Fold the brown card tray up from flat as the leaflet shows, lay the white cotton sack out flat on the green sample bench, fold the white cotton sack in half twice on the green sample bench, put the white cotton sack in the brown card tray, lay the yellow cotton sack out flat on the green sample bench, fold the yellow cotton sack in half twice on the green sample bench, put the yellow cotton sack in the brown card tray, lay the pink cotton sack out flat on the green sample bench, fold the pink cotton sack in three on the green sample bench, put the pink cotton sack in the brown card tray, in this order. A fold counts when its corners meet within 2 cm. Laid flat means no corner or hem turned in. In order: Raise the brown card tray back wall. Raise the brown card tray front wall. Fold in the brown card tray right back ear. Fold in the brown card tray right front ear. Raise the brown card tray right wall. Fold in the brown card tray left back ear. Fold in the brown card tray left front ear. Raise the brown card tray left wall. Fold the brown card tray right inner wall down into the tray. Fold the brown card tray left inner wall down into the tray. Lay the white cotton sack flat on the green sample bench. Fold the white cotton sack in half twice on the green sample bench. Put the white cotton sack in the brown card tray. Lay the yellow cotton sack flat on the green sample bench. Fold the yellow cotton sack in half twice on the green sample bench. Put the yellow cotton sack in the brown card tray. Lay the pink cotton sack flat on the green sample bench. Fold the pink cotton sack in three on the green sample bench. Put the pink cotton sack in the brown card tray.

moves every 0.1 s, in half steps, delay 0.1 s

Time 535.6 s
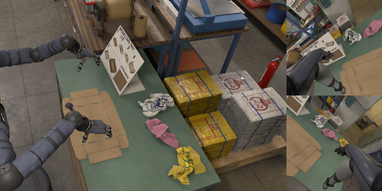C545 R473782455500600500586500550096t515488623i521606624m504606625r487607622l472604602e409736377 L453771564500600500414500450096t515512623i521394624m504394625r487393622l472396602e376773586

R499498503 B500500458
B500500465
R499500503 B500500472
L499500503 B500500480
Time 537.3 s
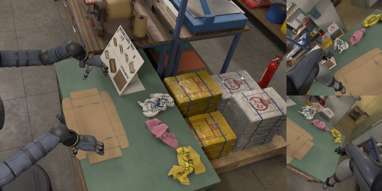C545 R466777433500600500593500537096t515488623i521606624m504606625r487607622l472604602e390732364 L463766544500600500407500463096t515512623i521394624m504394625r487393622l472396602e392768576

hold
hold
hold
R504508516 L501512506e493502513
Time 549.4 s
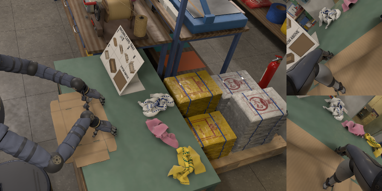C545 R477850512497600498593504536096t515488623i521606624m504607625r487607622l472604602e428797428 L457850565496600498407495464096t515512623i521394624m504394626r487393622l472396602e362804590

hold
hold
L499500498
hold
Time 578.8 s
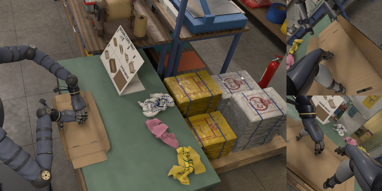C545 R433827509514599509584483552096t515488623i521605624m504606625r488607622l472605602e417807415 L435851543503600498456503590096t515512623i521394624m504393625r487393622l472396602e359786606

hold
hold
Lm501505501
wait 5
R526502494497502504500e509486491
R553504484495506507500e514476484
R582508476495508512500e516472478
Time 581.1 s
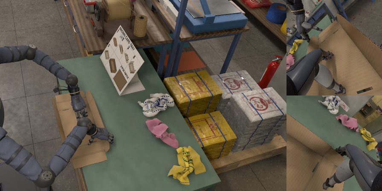C545 R474842492491600497592509538096t515488623i521608623m504606625r488607622l472605602e423798410 L435851543503600497456504590096t515513622i521394624m504394626r487393622l472396602e359786606

R453492491 Lm501505501
R451486500i500496501
R453486513498500501500e499498498
R458488524i501497501 Lm500506501
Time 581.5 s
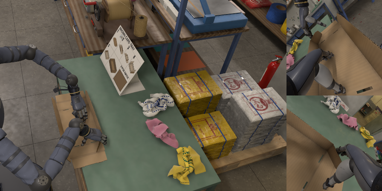C545 R464840490492600497592509538096t515488623i520607624m504606625r488607622l472605602e420799405 L435851543503600498456503590096t515512622i521394624m504393626r487393622l472396602e359786606

R464492534
R471496544i502502499
R478498549i502504499 Lm501506502
R489504548
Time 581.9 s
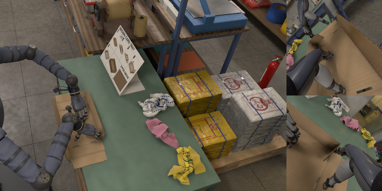C545 R456837496492600497592509538096t515487623i521601626m504606625r488607622l472605602e421800410 L434851543502600498456503590096t515512622i521394624m504393625r487393622l472396602e359786606

R499508543i501506498
R507510537
R510510533i500503499
R515512529
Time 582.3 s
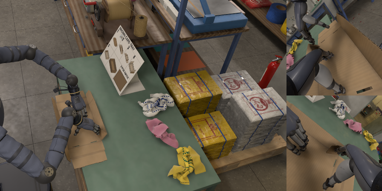C545 R454838505491600496592509538096t515487623i522606624m504606625r488607622l472605602e422803419 L434851543502600498456503590096t515512622i521394624m504393625r487393622l472396602e359786606

R520512526
R522514525
R522512520 Lt502496501
Lm502506502
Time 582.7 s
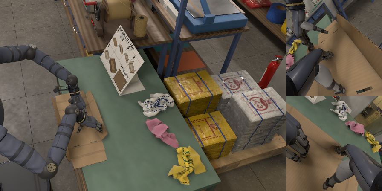C545 R457841510491600496592510538096t515487623i521607624m504606625r488607622l472605602e423803424 L434851543502600498456503590096t515512622i521394624m504393625r487393622l472396602e359786606

R504500500i500501500
R495490485i500500499 Lm502507502
R487480471i500499500
R485470467e504486464
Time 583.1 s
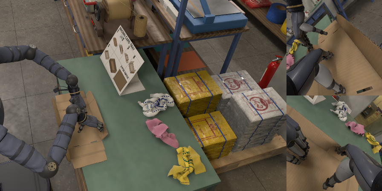C545 R458840510492600496592509538096t515487623i521607624m504606625r488607622l472605602e423803424 L435851543502600498456503590096t515512622i521394624m504393625r487393622l472396602e359786606

R487462471
R495452478
R502444486
R506450490
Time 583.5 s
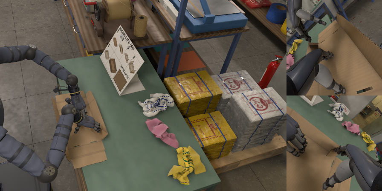C545 R454831504492600497592509538096t515487623i521606624m504606625r488607622l472605602e424800418 L435851543503600498456503590096t515512622i521394624m504394625r487393622l472396602e359786606

R506466495
R504484498
hold
Lm501507502
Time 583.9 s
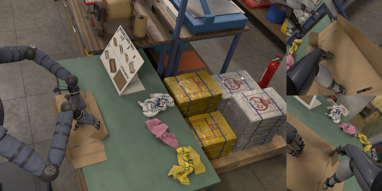C545 R455823502492600497592509538096t515487623i521606624m504606625r488607622l472605602e426797417 L435851543503600498456503590096t515512622i521394624m504393625r487393622l472396602e359786606

hold
Lm501507503
hold
hold
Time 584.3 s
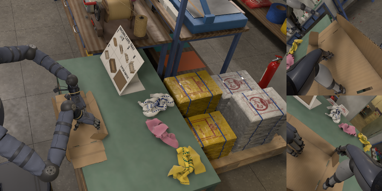C545 R455823502492600496592509538096t515487623i521606624m504606625r488607622l472605602e426797417 L435851543503600498456503590096t515512622i521394624m504393625r487393622l472396602e359786606

Lt501496501
Lm501507502
hold
Lm501507501
hold
R502502499500500500500
R493504486504500494500
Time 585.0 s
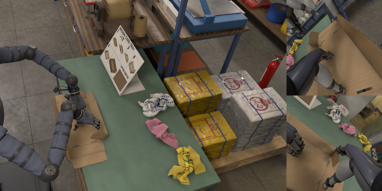C545 R455823502492600496592509538096t515487623i521606624m504606625r488607622l472605602e426797417 L435851543503600497456503590096t515513622i521394624m504394625r487393622l472396602e359786606

R484506468508500485500 Lm501506502
R470508450510500475500
R461508437511500469500
R457510432514500466500
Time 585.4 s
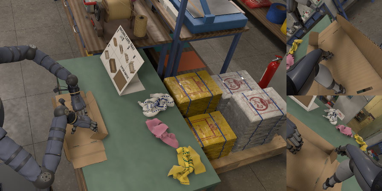C545 R451823495503600501592497538096t515487623i521606624m504606625r488607622l472605602e421798407 L435851543503600498456503590096t515512622i521394624m504394625r487393622l472396602e359786606

R457512432514500466500e436480396
R457512434513500469500e434468401
R463518440512500471500e433468417
R476532461510500479500e449480445
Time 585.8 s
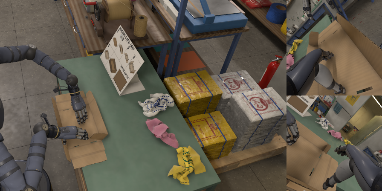C545 R442825480528595512588469536096t515487623i521606624m504606625r488607622l472605602e407794385 L435851543503600498456503590096t515512622i521394624m504394625r487393622l472396602e359786606

R491548482505500488500
R507558496
R515556503
R527536509
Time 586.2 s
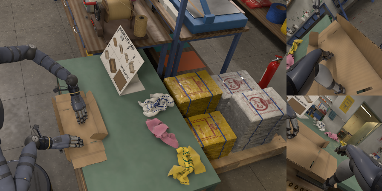C545 R439833475539591516584458534096t515487623i521606624m504606625r488607622l472605602e399793377 L434851543503600498456503590096t515512622i521394624m504394625r487393622l472396602e359786606

R539512514
R546494519
R545488526
R539486536
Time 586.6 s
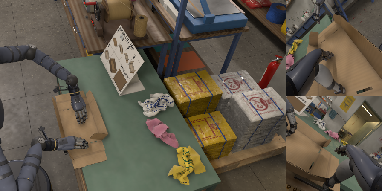C545 R445837477538591516584458534096t515486623i521606624m504606625r488607622l472605602e400795380 L434851543503600498456503590096t515512622i521394624m504394625r487393622l472396602e359786606

R529486544t500502500
R518488549t500502501e525524545
R508492552t501502501e523526549
R498496553t501502501e516530548
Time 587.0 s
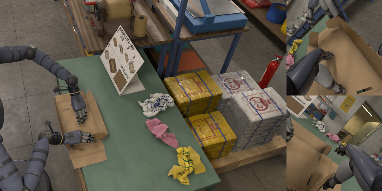C545 R451834485538591516584458534096t514487622i521606624m504606625r488607622l472605602e405800388 L435851543503600498456503590096t515512622i521394624m504394625r487393622l472396602e359786606

R490500550
R482504543t502502501
R475508535 Lt502496501
R475510526
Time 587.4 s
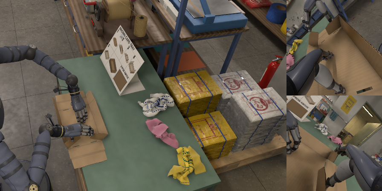C545 R449833496539591516584458535096t514489623i521606624m504606625r488607622l472605602e408806398 L435851543503600498456503590096t515512622i521394624m504394625r487393622l472396602e359786606

R476510519t502500500
R477510512t502499500
R475510508
R476512506t502498499
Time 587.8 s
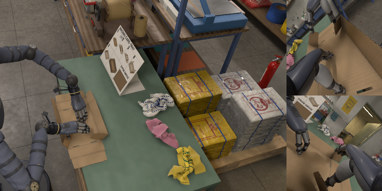C545 R443835500539591516584458535096t515490624i521606624m504606625r488607622l472605602e406811403 L435851543503600498456503590096t515512622i521394624m504394625r487393622l472396602e359786606

R479510504
R490506503t501498499
R504500500
R523490497e517484494
